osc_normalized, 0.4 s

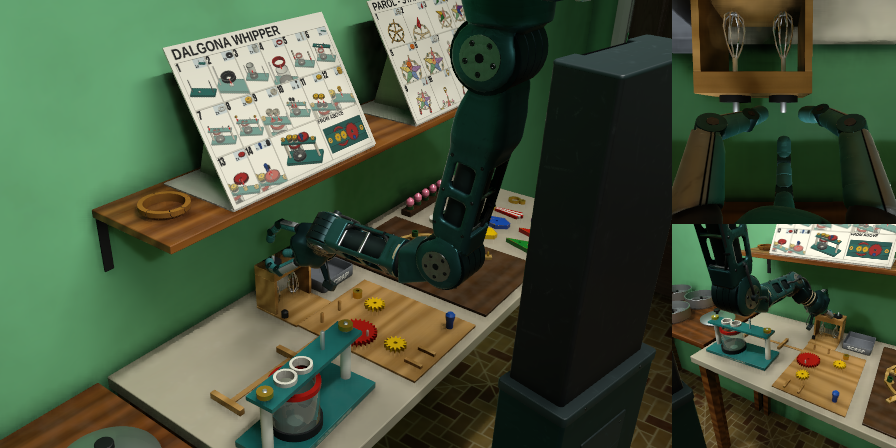R 583 35 950, 88 18 -44, 5 89 45, 41, tips 0 -30 152, 25 14 151, -24 14 151. Base. Camera -525 797 1698, 68 -57 -45, -64 -77 0

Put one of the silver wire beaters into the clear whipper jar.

[0.019, 0.000, -0.021, 0.003, -0.034, 0.001, 0.72, 0.000, 0.053, 0.001, -0.045, -0.025, 0.005, 0.033, -0.019, 0.005, 0.000, 0.000, 0.000]
